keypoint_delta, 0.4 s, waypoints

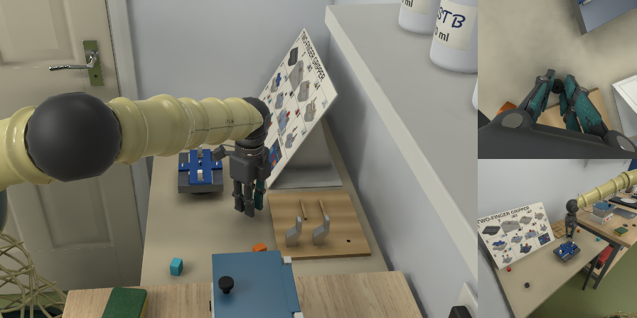R 20 782 945, 0 100 0, 62 0 78, 20. Camera 774, 0 57 82, 100 0 0

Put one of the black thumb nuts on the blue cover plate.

R500459569517499512483499487
